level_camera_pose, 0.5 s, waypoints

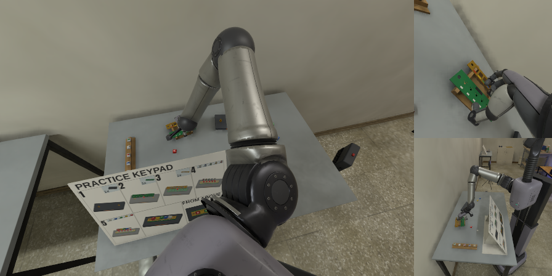R -122 645 425, 0 100 0, -43 0 90, 30, tips 13 10 91, 13 68 91, 5 36 63, -8 34 56. Base. Head -50 60. Camera 676, 0 86 51, 100 0 0
R469661356500600500457500590030t500500500i500500500m500500500r500500500 B500500500 E500500

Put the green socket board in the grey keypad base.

R469665357500600500457500590030
